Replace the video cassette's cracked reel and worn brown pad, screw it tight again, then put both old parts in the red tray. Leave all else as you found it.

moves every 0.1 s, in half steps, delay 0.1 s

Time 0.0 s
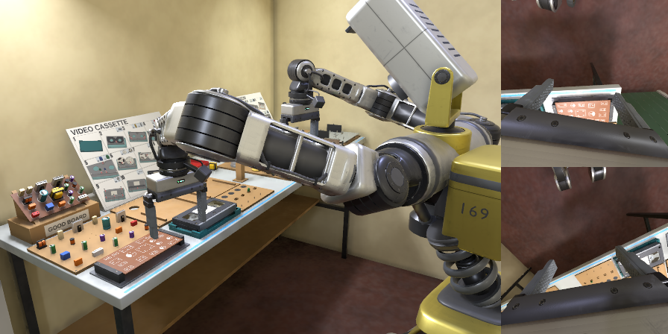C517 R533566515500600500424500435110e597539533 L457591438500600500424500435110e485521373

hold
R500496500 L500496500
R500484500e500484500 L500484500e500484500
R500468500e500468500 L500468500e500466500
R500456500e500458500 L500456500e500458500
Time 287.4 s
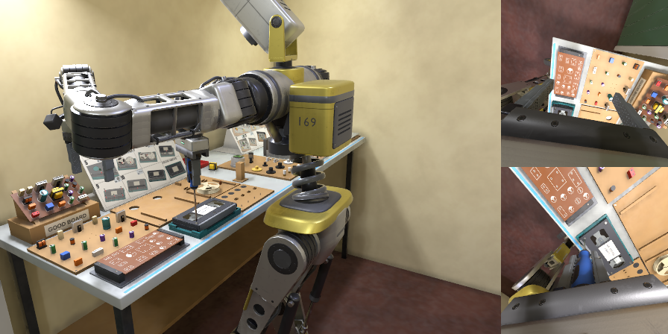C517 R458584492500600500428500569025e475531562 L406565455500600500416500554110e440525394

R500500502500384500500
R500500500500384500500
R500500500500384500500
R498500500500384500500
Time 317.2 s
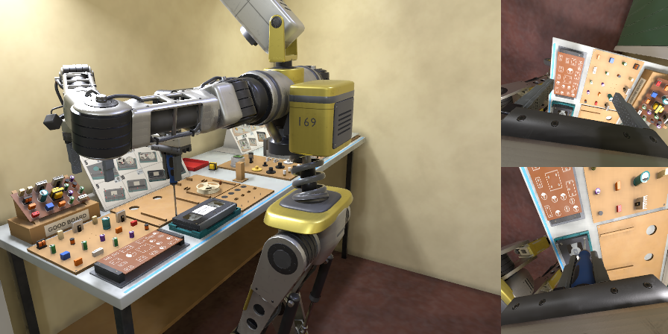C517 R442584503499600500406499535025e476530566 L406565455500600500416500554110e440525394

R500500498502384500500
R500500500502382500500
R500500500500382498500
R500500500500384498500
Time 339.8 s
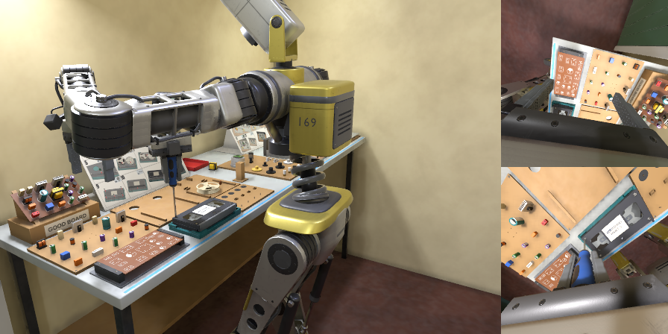C517 R441585502499600501588500548025e477540564 L406565455500600500416500554110e440525393

hold
hold
hold
R500494500500452500500
R502488502500402500500
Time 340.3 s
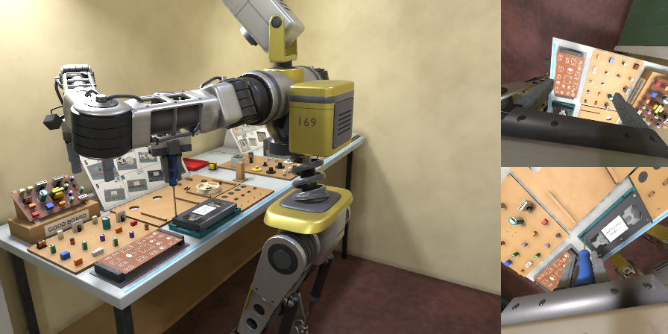C517 R441585502500600501585500552025e477539564 L406565455500600500416500554110e440525394

R505490509500386500500
R508492513500386500500
R513492522500386498500
R518494532500388498500
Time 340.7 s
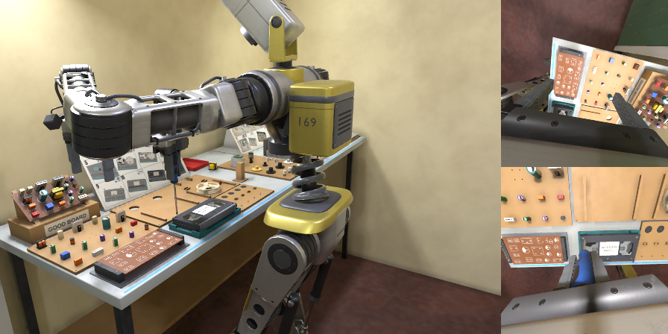C517 R443582504499600501516500599025e478534568 L406565455500600500416500555110e440525394

R525496539500386498500
R531494544500386500500
R532496548500386500500
R534498552500386498500
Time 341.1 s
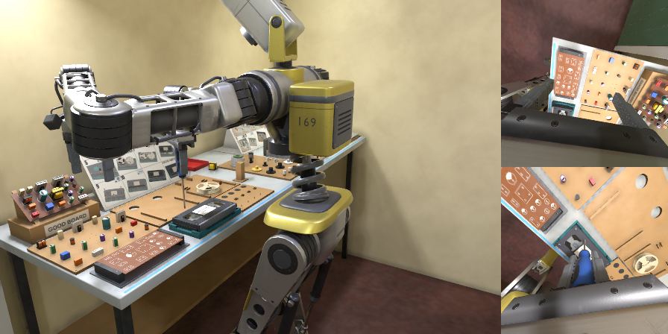C517 R449581513499600500434499576025e482532579 L406565455500600500416500554110e440525393

R534500552502386498500
R534502552502386498500
R534502552500386498500
R532500550500386498500
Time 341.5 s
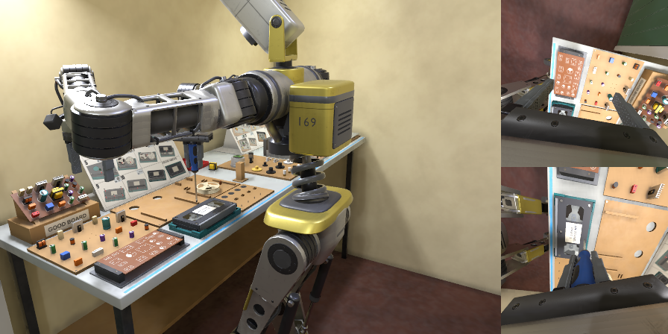C517 R456581525499600500400499498025e490531591 L406565455500600500416500554110e440525393

R529502544500386500500
R525504539502386500500
R520504533502386498500
R515504526502386498500
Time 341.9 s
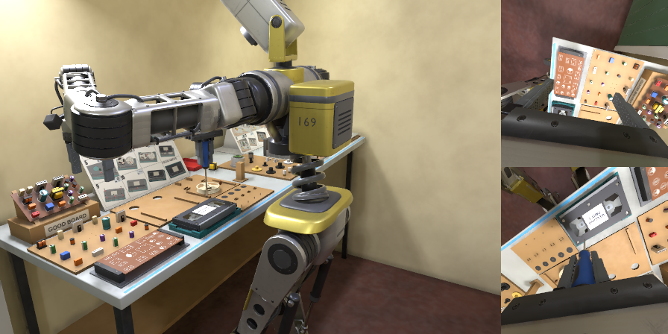C517 R463582535499600500438500422025e497530599 L406565455500600500416500554110e440525393

R510504515500386498500
R505504509500386498500
R502508504502386500500
R502510500502394500500
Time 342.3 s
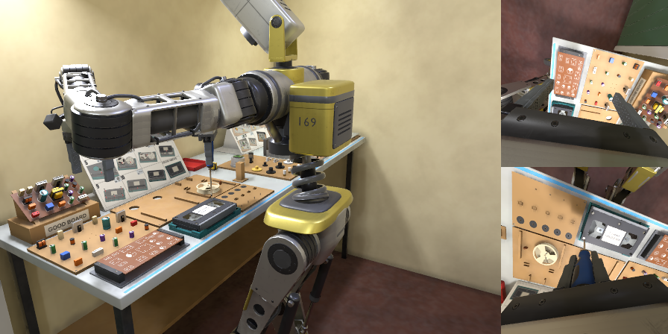C517 R464583538500600500520500402025e499529601 L406565455500600500416500554110e440525393

R500510500500434500500
R500510500
R500512500500496500500
R500512500500508500500
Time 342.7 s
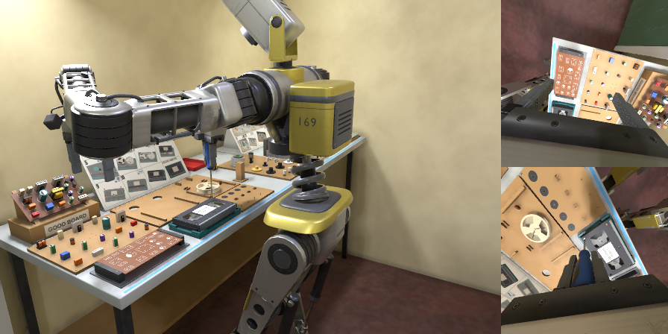C517 R465584538500600501557501418025e499529601 L406565455500600500416500555110e440525394

R500512500500550500500
R500512502498596500500
R500512502498616502500
R502512502500620502500
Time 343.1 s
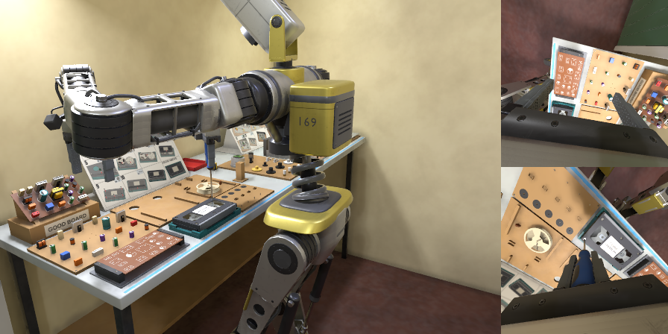C517 R465584538500600500513500401025e500531601 L406565455500600500416500555110e440525394

R500512500500620500500
R500512502500618500500
R500512502500618500500
R500512502500620502500
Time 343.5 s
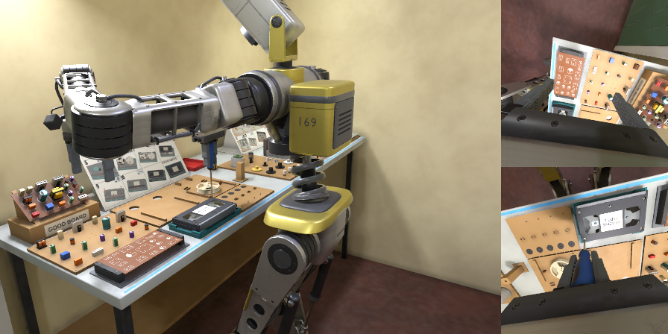C517 R465584538500600500431500427025e500533601 L406565455500600500416500554110e440525393

R500512502500620502500
R500512502500620500500
R500512502500620500500
R502512502500620500500
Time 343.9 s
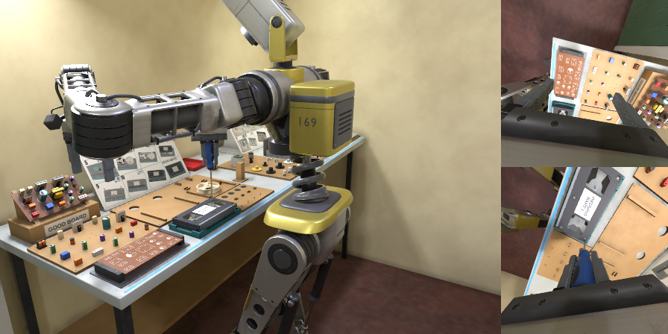C517 R465584538500600500400500509025e500536600 L406565455500600500416500554110e440525393

R502512500500620500500
R502514500500620500500
R500514500500620500500
R500514500500620500500
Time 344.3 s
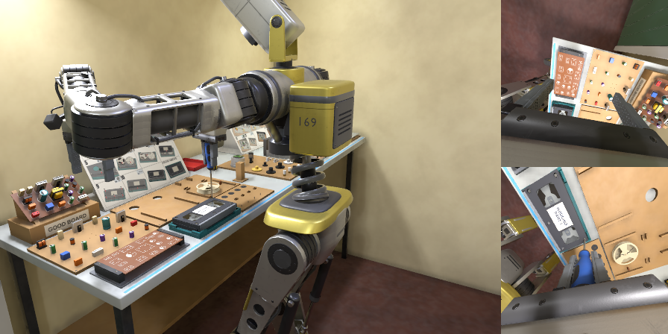C517 R465584538499600500445499583025e500539600 L406565455500600500416500554110e440525394

R500514502500620500500
R500514502500620500500
R502514502500620500500e502498502
R502512500500620500500e500492502
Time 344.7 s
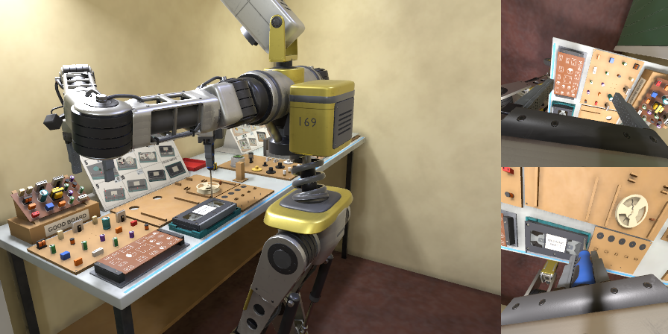C517 R465584538499600500520500598025e500541599 L406565455500600500416500554110e440525393

R502512500500618500500
R500512502500618500500
R500512502498620500500
R500512502498612500500
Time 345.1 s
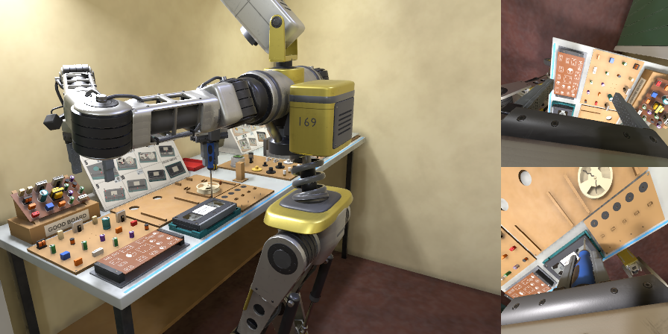C517 R465584538499600501593501536025e501542599 L406565455500600500416500554110e440525393

R500512500500570500500
R500512500500526500500
hold
hold
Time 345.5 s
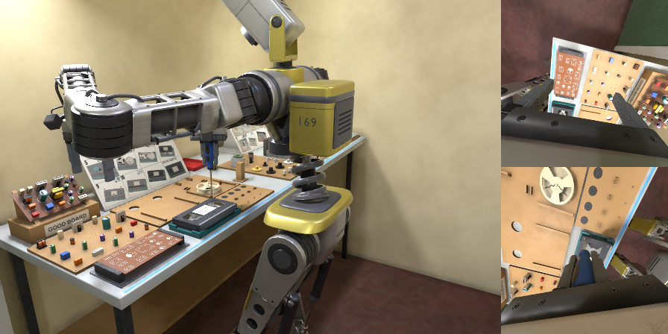C517 R465584538499600501600501495025e501543599 L406565455500600500416500554110e440525394

R500504500
R500498500500494498500
R500498500500452498500e496474503
R500498498500406500500e497458510
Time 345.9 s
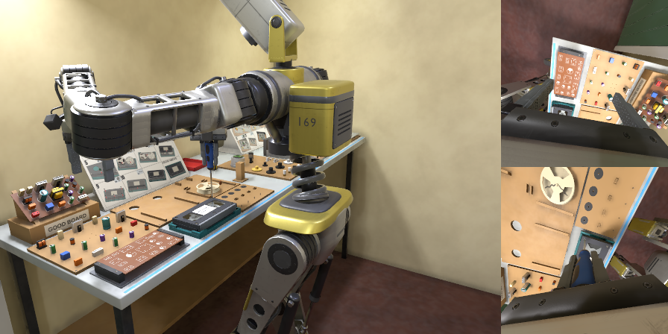C517 R465584538500600501599500511025e500541599 L406565455500600500416500554110e440525393

R500498500500388500500
R502498500500384500500
R500498500500384500500
R500500500500384500500
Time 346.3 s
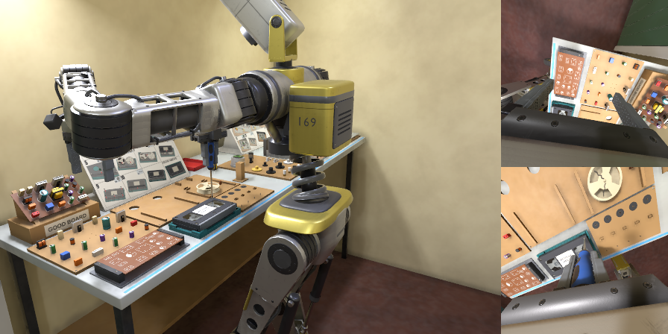C517 R465584538500600500555500583025e500536600 L406565455500600500416500554110e440525394

R500500500500384500500
R500500500502384500500
R500500500502382500500
R502500500500382500500
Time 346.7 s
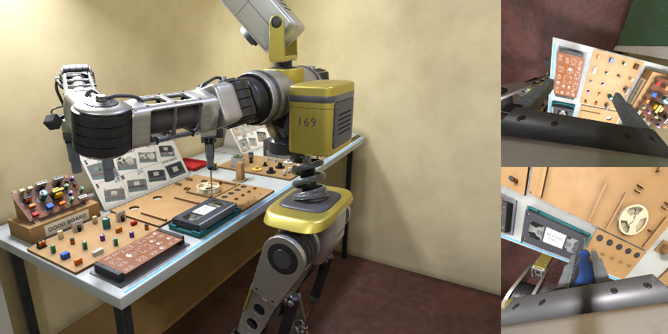C517 R465584538499600501469499595025e500534601 L406565455500600500416500555110e440525394

R502500502500384500500
R500500502500384500500
R498500500500384498500
R498500500502384498500
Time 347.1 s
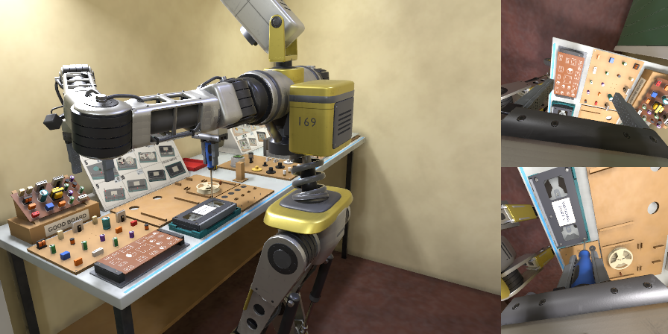C517 R465584538499600500407499536025e500532601 L406565455500600500416500555110e440525394

R500498500500382500500
R502500500500382500500
R500500500500384500500
R500500498500384500500
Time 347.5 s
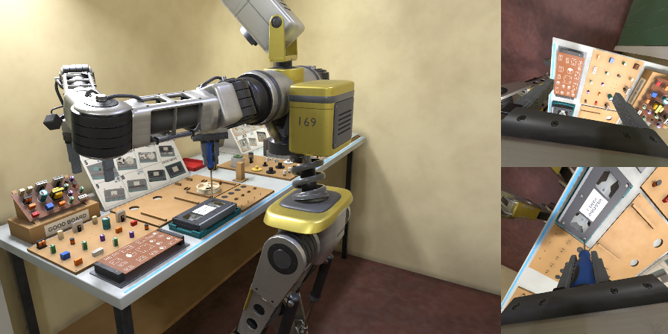C517 R465584538499600500414499449025e500531601 L406565455500600500416500554110e440525394

R500500500502382498500
R500500500502382498500
R498500500500384500500
R500500500500384500500
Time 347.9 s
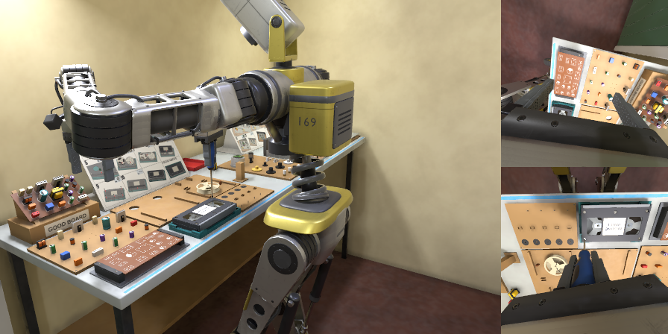C517 R465584538500600500486500401025e500530601 L406565455500600500416500554110e440525394

R500500500502384500500
R498500500502392500500
R498506500500432500500
R500512500500484500500
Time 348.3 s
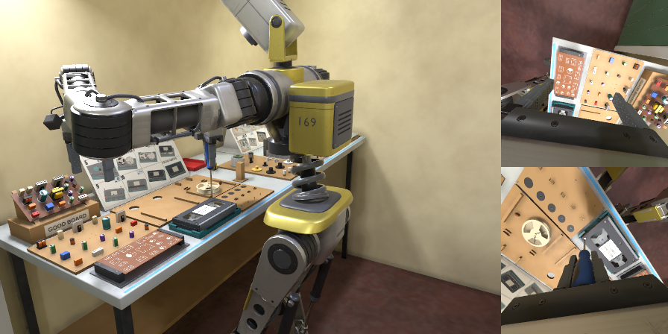C517 R464584538499600501556501417025e499529601 L406565455500600500416500554110e440525394

R500512500500546500500e498502498
R500514500498596500500
R500514500498616500500
R502514500498618500500
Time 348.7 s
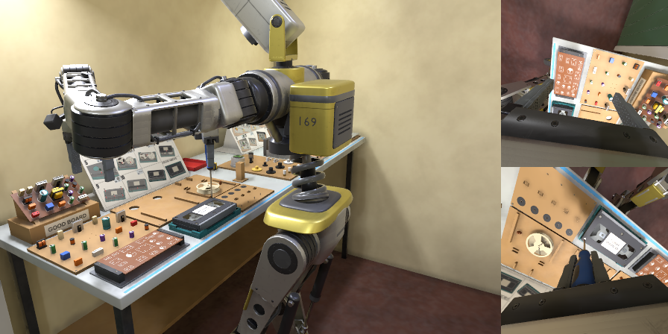C517 R464584538499600501513501401025e499528601 L406565455500600500416500555110e440525393

R502514500498620502500
R500512500498620502500
R500514500498620500500
R500514500498620500500
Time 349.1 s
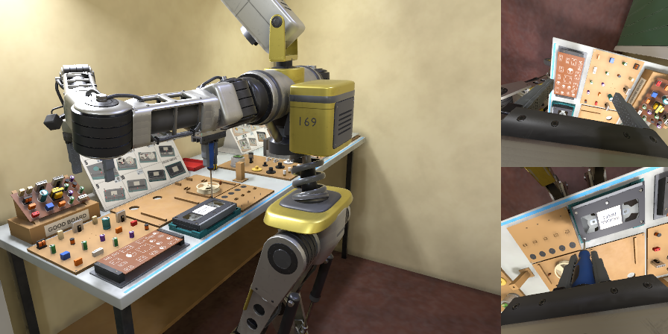C517 R465584538500600501423501436025e499531601 L406565455500600500416500554110e440525393

R500514500498620502500
R500514500498620502500
R500514500498618502500
R500514500498618502500
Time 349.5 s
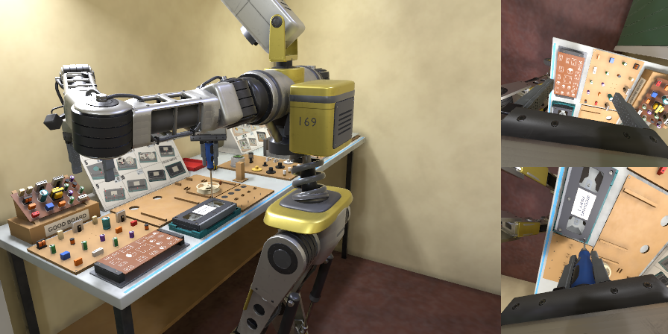C517 R465584538500600501402500520025e500534600 L406565455500600500416500554110e440525393

R500514500498620502500
R500514500498620502500e504512500
R500514500500620502500
R500514500500620502500
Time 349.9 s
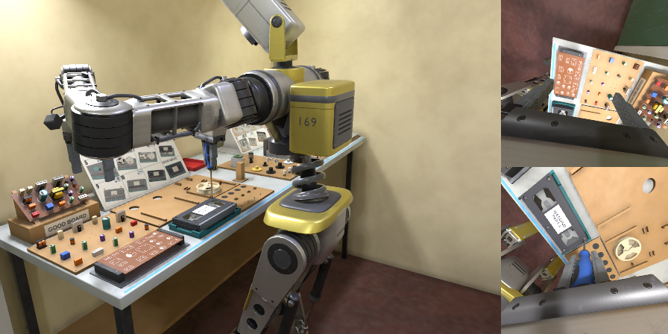C517 R465585538499600501454499589025e500535600 L406565455500600500416500554110e440525393

R500514500498620502500
R500514500498620500500
R500514500498620500500
R502514500500620500500
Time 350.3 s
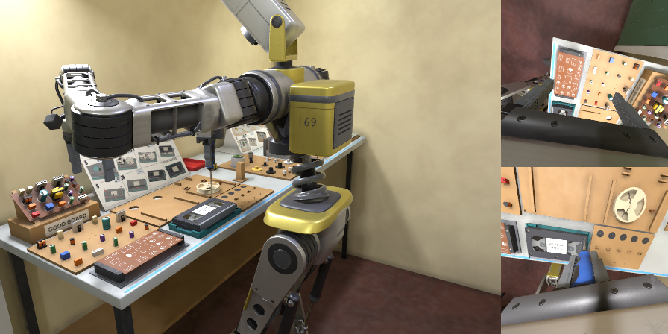C517 R465585538499600501541500591025e500539600 L406565455500600500416500554110e440525393

R502514500500620500500
R502514500498620500500
R500514502498618500500
R500514502498610500500
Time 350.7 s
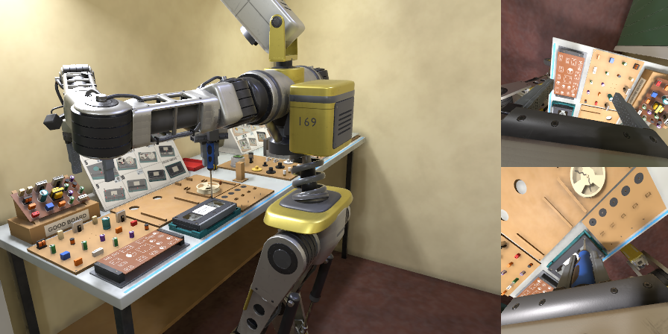C517 R465585538499600501597501525025e500542599 L406565455500600500416500554110e440525393

R502514502500570500500
R502514500500526498500
R502514500500506498500
hold
